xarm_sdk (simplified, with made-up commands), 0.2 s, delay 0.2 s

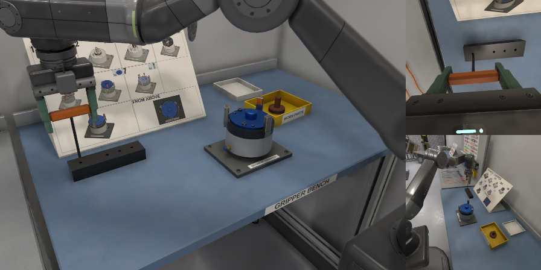R 609 474 135, 0 0 -100, -2 -100 0, 79. Base. Camera -38 579 459, 72 -48 -51, -55 -84 1
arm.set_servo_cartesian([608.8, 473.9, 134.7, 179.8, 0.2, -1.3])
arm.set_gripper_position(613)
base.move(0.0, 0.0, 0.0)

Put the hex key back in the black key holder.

arm.set_servo_cartesian([608.8, 474.7, 125.5, 179.8, -0.2, -0.8])
arm.set_gripper_position(537)
base.move(-0.1, 0.0, 0.0)
